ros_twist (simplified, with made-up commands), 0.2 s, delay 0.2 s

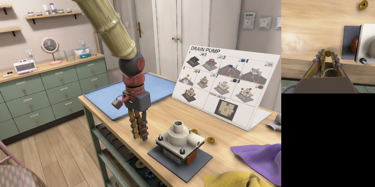R 529 75 40, 1 0 -100, 8 -100 0, 22. Camera 209 -385 466, 54 73 -42, 77 -63 -11

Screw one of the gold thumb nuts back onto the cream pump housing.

twist: {linear: {x: -0.009, y: -0.116, z: 0.151}, angular: {x: 0.00, y: 0.00, z: 0.00}}
gripper: {position: 0.012}
